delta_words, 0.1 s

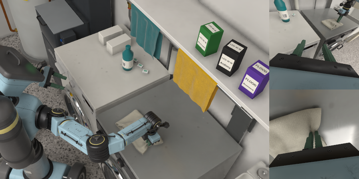R 123 1404 804, 0 100 0, 52 0 -85, 8. L -352 1275 1096, 89 45 -2, -6 7 -100, 58. Camera 1422, 3 77 64, 100 -3 0

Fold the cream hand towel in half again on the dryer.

R right 1 down 3 near 1 tipaway 0 close 4 L right 1
